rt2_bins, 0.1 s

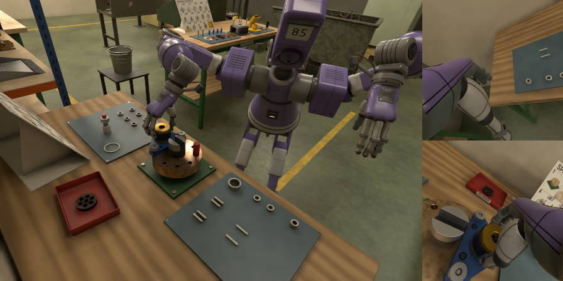R 512 -332 116, 0 0 -100, 87 -50 0, 53, tips 16 12 124, 24 80 125, 6 80 125, -11 43 56. L 487 240 256, 0 0 -100, -100 0 0, 96, tips 15 12 123, 21 -106 124, 4 -106 125, -13 -107 122. Base. Camera 1113 24 604, -77 -23 -60, -34 94 8

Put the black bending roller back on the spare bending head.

0 128 128 127 128 128 128 153 128 124 129 129 131 128 128 130 128 128 128 128 128 128 128 128 128 128 0 128 128 128 128 128 128 128 128 128 128 128 128 128 128 128
